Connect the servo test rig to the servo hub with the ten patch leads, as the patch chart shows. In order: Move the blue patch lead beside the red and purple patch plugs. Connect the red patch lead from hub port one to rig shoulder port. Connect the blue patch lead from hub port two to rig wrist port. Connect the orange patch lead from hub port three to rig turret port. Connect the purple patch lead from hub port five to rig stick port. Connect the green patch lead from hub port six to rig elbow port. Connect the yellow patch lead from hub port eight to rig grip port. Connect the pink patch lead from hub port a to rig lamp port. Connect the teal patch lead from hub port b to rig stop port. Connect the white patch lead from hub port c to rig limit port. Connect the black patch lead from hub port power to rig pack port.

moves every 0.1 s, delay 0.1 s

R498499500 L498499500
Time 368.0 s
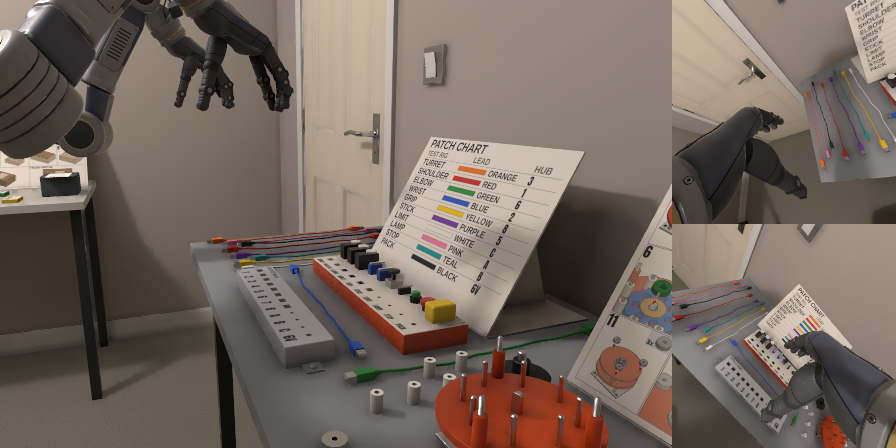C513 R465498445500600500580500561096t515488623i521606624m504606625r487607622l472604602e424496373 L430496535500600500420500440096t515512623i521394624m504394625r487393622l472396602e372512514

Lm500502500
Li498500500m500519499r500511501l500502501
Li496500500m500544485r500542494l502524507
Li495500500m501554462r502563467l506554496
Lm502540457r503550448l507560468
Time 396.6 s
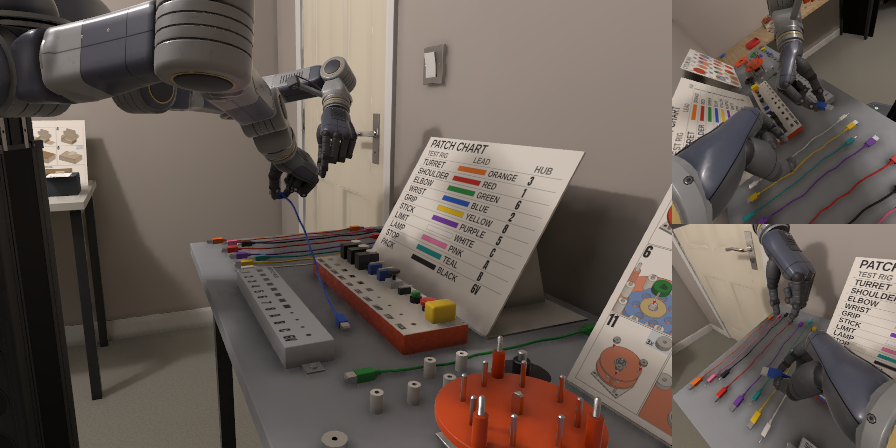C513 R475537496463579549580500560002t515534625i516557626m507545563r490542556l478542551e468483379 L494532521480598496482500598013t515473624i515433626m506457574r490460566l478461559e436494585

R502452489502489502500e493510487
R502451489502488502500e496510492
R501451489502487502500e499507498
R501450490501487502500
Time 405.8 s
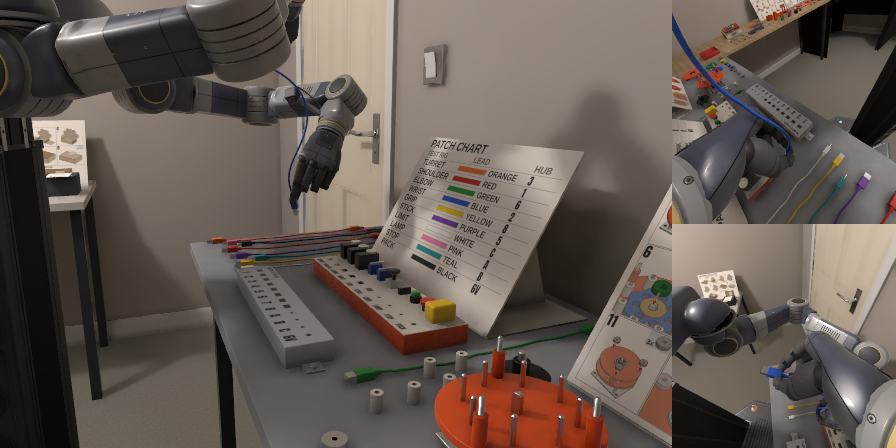C513 R458478490435575506509500600002t516534625i516557626m507545563r490543556l478542551e474478395 L482541494464593505505496600002t515466624i516443626m506456565r490460558l478459552e454498572

R488545515501493495500e504519508 L511499529500494482500e471497523
R487545515500494495500e503519510 L511499529501494482500m500499498r499499499l500499499
R487545515500494494500t502520493 L512500529501494482500
R488545515500494494500 L512500529500494482500
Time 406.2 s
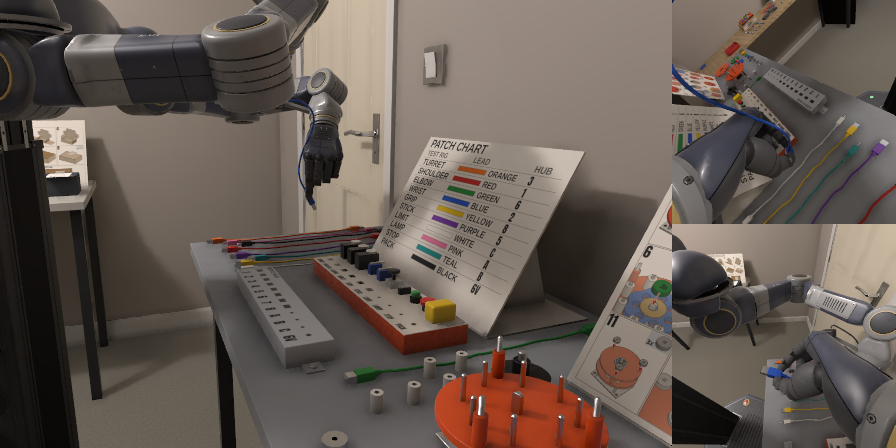C513 R453498497440580500498499600002t516534625i516557626m507545563r490543556l478542551e476487399 L488542507491600504494496600003t516467624i516443625m506455563r490459557l478458551e441497583

R488545515500494494500e502517513 L511500529500495482500t501485495i502514495r500499499e466506514
R487545515500494494500e501515514 L511502528501495482500
R487544514500494495500e500517515 L512505526501494482500
R489543513500494496500e499520515 L512510524502494482500
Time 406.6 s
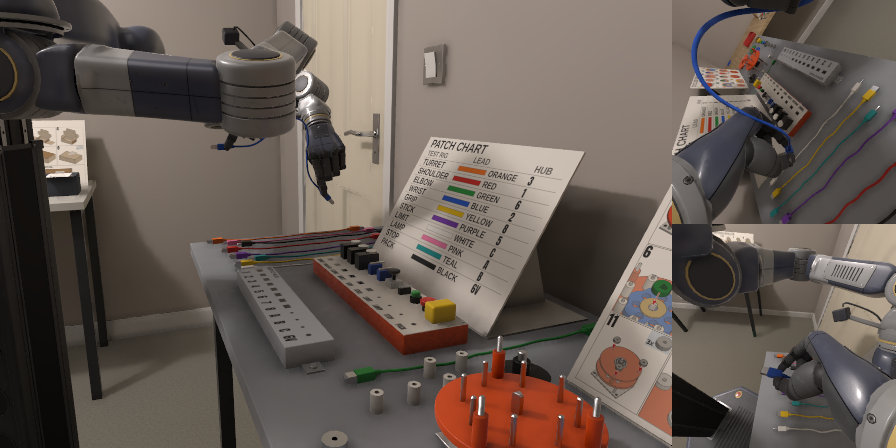C513 R448519504448585494488500599002t515534625i516557626m507545563r490543556l478542551e476495406 L495542521518598504485499599003t515467624i516443626m506455562r490458556l478458551e426501589

R490542513500494497500e498520515 L512515523502495482500
R490543512500495499500e497521515 L512520521503495482500
R491542512500495500500e496520516 L513523520504495482500
R490541512500495500500e495520517 L513524518504495482500
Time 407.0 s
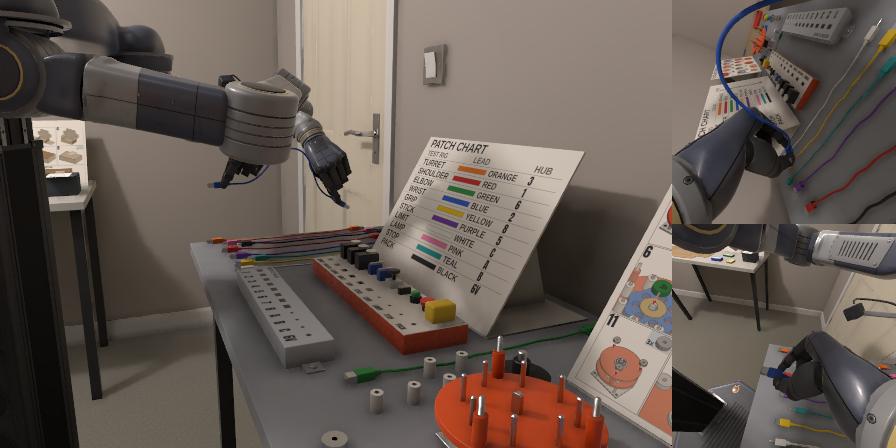C513 R444538510451586489479501598002t515534625i516557626m507545563r490543556l478542551e476504413 L502550531543590510476500597003t515467624i516443626m506455562r490458556l478458551e412509590

R490541512499496499500e494519518 L513524518503494482500
R491540511499496499500e493519518 L512524518503495483500
R492538510500496500500e493517517 L512524517504495484500
R492534508500496501500 L510523514503496486500
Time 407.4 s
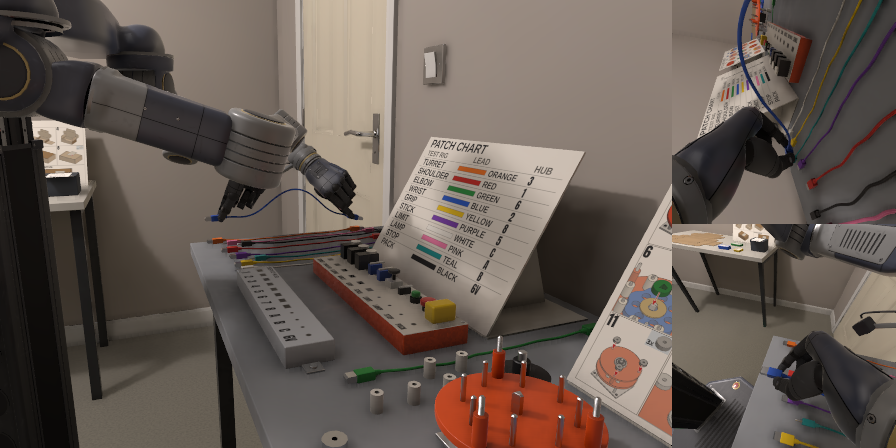C513 R440556515452586484472502596002t515534625i516557626m507545563r490543556l478542551e473512421 L509560540564574519469503595003t515467624i516443626m506455562r490458556l478458551e401522586

R493529505500497501500 L508522510503497488500
R495525502 L505520506502498491500
R496520499499500501500 L503518502502499494500
R496516498 L502515500502500496500
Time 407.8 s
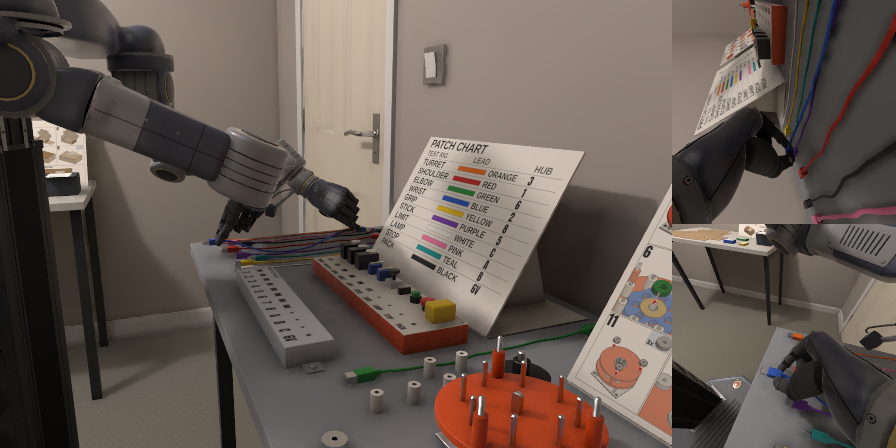C513 R438569517451585482469502595002t515534625i516557626m507545563r490543556l478542551e470519425 L513570544574562524466505594003t515467624i516443626m506455562r490458556l478458551e395532580

R497513499 L501513500501500497500
R498509499500500500500 L500509500501500498500
R499505499500500501500e500500501 L499505499501500498500
L499502499500500499500
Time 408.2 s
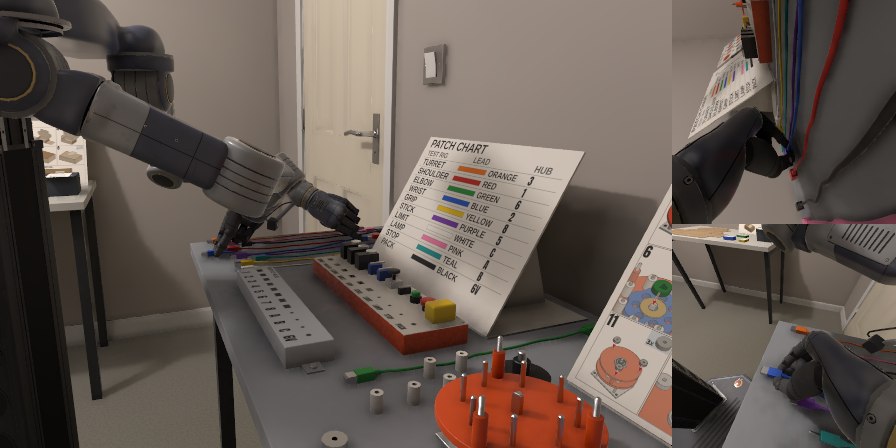C513 R437575517450584481469503595002t515534625i516557626m507545563r490543556l478542551e468523426 L514575545577559525466504594003t515467624i516443626m506455562r490458556l478458551e394536577

hold
hold
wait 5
Rt501510497i502490496 Lt501492498i501507498
Rt501500500i500499500 Lt499500500i500501500
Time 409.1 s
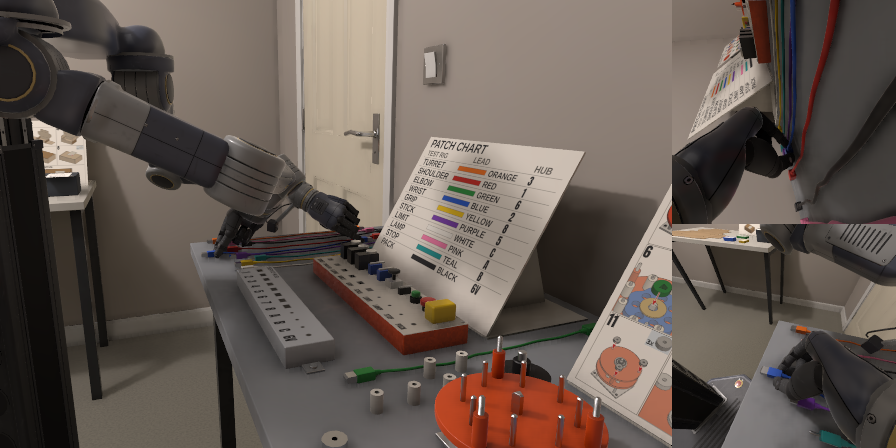C513 R437575517449584481469503595002t515534625i516557626m507545563r490543556l478542551e468522426 L514575545577558525466505594003t515467624i516443626m506455562r490458556l478458551e393537577

Rt500498500i500501500 Lt500502500i500499500
Rt500497500i499502500 Lt500503500i500498500
Rt500497500i500504500 Lt501503500i500496500
Rt500495499i499508499m500500502r500499502l500499501 Lt500505500i499492500m500500502r500501502l500501501
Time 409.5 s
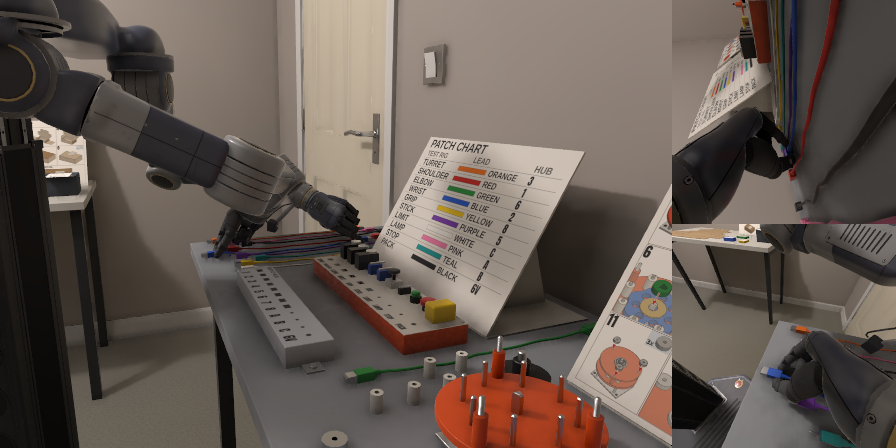C513 R437575517449584481469503595006t515531625i516559626m507545563r490543556l478542551e468522426 L514575545577558525466505594006t515469624i516441626m506455562r490458556l478458551e393536577

Rt500497499i499509499m500499505r500499504l501497503 Lt500503500i499494499m500503504r500503503l501502505
Rt500499500i499506500m500499504l501498505 Lt500501500m500500505r500501506l500501503
Ri500501500m500499507r500499506 Lt500499500m500502505r500501504l501501505
Rt500501500i500499500r500499505l500500502 Lm500500507r500500503l501501504
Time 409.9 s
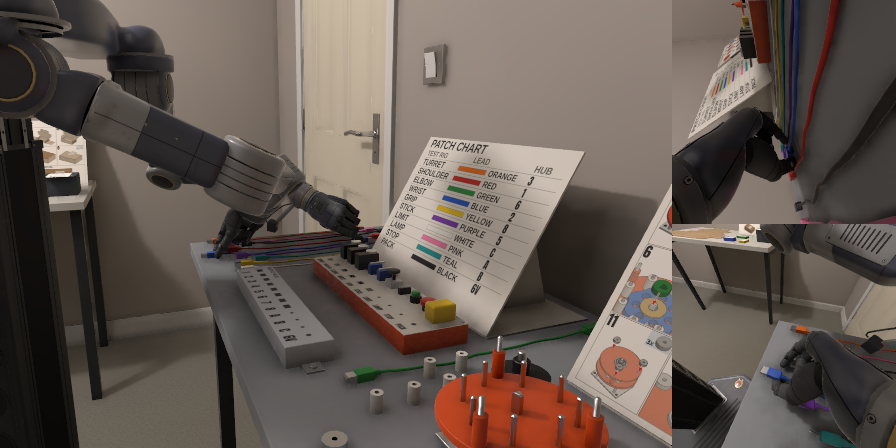C513 R437575517449584481469503595013t515527624i515567625m507544567r490542560l479539554e468522426 L514575545577558525466505594012t515473624i515434625m506457566r490460560l478460554e393537577

Rm499500505r500499505l500501503 Li500501500r500500502
Rr500500502 Lm500499504r500500502l500500502
R500498498i500499500r500500501l500500502 L499498499r500500502l500500502
R500495499l500500501 L498495499r500500502
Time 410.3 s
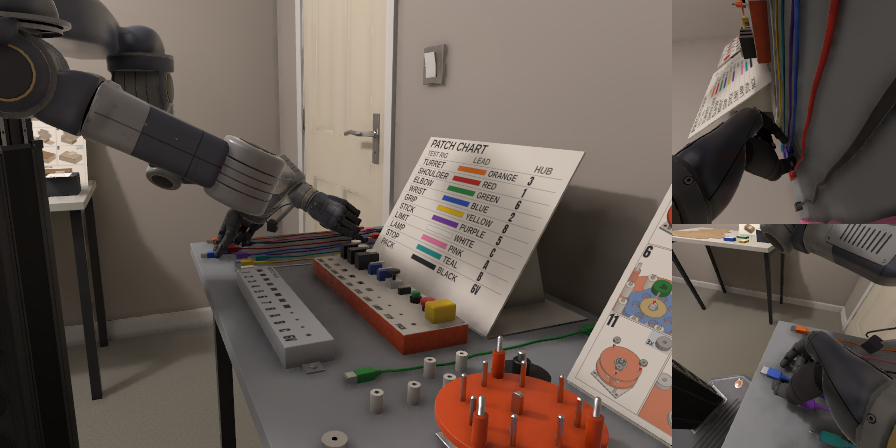C513 R437575517449584481469503595011t515528624i515566625m506543573r490540565l479540558e468522426 L514575545577558525466505594012t515472624i515434625m507457573r490460564l479461558e393537577

R503490501 L498489500r500500502
R507484505m500500501l501500501 L499483501500500501500
R514483510500500501500 L503482504500500502500
R521488516500499502500 L508485510501501504500
